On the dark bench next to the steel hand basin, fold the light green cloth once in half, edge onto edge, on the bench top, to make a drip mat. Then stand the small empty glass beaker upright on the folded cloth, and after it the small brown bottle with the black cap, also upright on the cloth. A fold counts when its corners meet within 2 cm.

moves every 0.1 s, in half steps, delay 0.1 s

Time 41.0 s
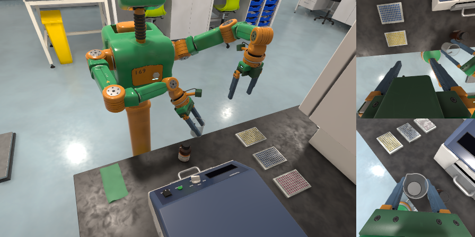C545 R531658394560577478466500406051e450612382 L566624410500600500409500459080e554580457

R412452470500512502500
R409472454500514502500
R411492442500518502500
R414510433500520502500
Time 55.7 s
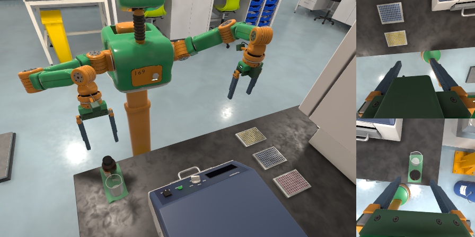C545 R443647359516593466410500457080e387606392 L565624410500600500409500459080e553580457

hold
hold
hold
hold
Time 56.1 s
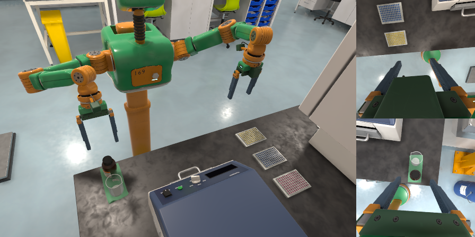C545 R443647359516593466410500457080e387606392 L565624410500600500409500459080e553580457

done
